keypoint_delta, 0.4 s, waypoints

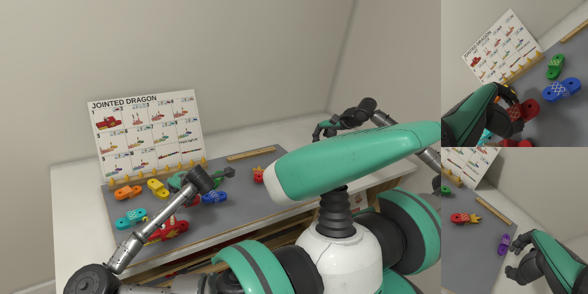R 407 554 927, 0 100 1, -45 -1 89, 30, tips 15 24 124, 24 69 126, 7 69 126, -10 41 66, -21 39 60. L -76 643 718, -8 99 15, 47 17 -87, 34, tips 15 -23 125, 24 -71 126, 6 -71 125, -10 -42 56, -22 -42 51. Base. Camera 726, 3 53 85, 100 -6 0

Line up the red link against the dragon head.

R500500500498500504502500496t500500500i500499500m500501500r500500500l500500500 L510519474495497512510502487t501485497i499507499m500507498r499500501l501501501 B500500500
